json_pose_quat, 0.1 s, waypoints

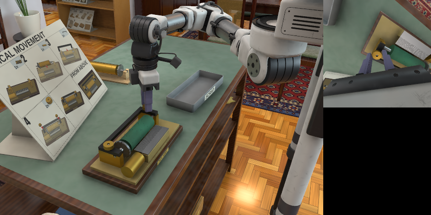R 553 107 935, 0 0 -100, -69 73 0, 30. Base. Camera 172 767 1391, 38 -76 -52, -89 -45 0
{"arm": {"position": [0.553, 0.107, 0.935], "rotation": [0.000, -0.370, 0.929, 0.000], "gripper": 0.030}, "base": [0.000, 0.000, 0.000]}

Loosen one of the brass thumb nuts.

{"arm": {"position": [0.553, 0.107, 0.934], "rotation": [0.000, -0.135, 0.991, 0.000]}, "base": [0.000, 0.000, -0.001]}
